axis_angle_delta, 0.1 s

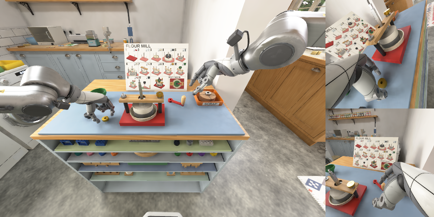R 519 -112 183, 0 58 -82, 100 -1 0, 28, tips 14 20 134, 17 81 135, 6 47 80, -11 44 71. L 500 275 36, 0 1 -100, -77 64 0, 30, tips 13 -19 135, 16 -83 136, 7 -47 80, -11 -43 71. Camera 139 2 384, 77 1 -63, 2 -100 0

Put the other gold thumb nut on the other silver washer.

right position: 0.0 0.0 0.0; gripper: 2.8; thumb: 0.0 0.0 0.0; index: 0.0 0.0 0.0; middle: 0.0 0.0 -0.1; ring: 0.0 0.0 0.0
left position: 0.0 0.0 -0.5; rotation: 0.00 -0.99 -0.10 0.1; thumb: 0.0 0.0 0.0; index: 0.0 0.0 0.0; middle: 0.0 0.0 0.1; ring: 0.0 0.0 0.0
